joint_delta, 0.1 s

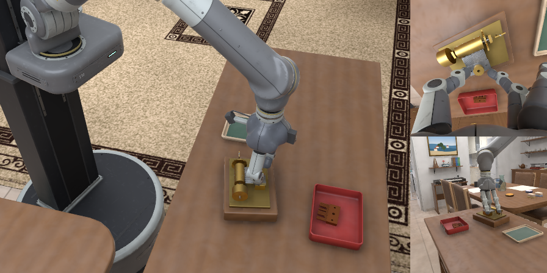R joints 11 46 18 82 -32 62 -100, 717 5 93, 1 0 -100, -7 100 0, 37, tips 0 -30 176, 30 124 157, 0 30 179, -30 125 157. Torso joints 730. Camera 977 -684 898, -38 61 -69, 85 53 0

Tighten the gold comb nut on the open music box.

R503498497503514503526484t500500500i500501499m500493498r500500500
